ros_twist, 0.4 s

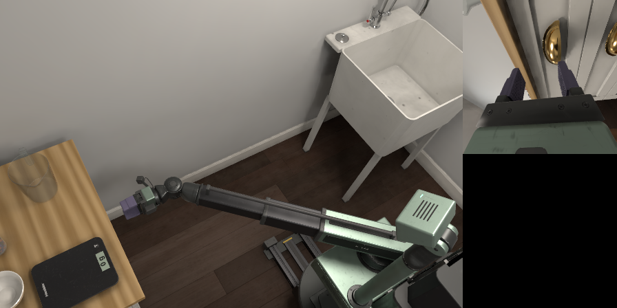R 603 760 70, 0 100 -2, 0 -2 -100, 60. Base. Camera -58 845 1409, 43 -33 -84, -50 -86 8

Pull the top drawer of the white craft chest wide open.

twist: {linear: {x: 0.000, y: 0.000, z: -0.074}, angular: {x: 0.00, y: 0.00, z: 0.00}}
gripper: {position: 0.060}
cmd_vel: {linear: {x: 0.000, y: 0.000}, angular: {z: 0.000}}
